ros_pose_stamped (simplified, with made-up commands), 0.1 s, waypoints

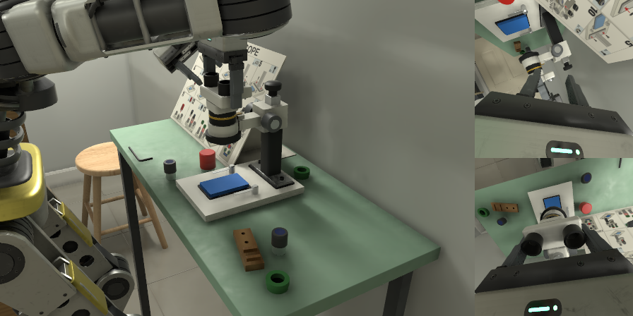R 372 -102 224, 1 0 -100, -9 100 0, 96. L 394 48 231, 35 -84 -41, 82 7 57, 50. Base. Camera 78 -847 484, 36 82 -44, 92 -40 -1
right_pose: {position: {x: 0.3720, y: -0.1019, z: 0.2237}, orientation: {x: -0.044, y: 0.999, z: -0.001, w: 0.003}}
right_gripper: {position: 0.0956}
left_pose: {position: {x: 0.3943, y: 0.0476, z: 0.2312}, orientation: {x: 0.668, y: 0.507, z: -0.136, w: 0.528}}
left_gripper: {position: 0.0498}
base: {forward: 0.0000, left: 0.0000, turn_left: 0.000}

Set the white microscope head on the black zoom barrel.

right_pose: {position: {x: 0.3720, y: -0.1019, z: 0.2227}, orientation: {x: -0.036, y: 0.999, z: 0.001, w: 0.002}}
right_gripper: {position: 0.1096}
left_pose: {position: {x: 0.3945, y: 0.0477, z: 0.2314}, orientation: {x: 0.669, y: 0.505, z: -0.137, w: 0.528}}
base: {forward: -0.0001, left: -0.0001, turn_left: 0.000}
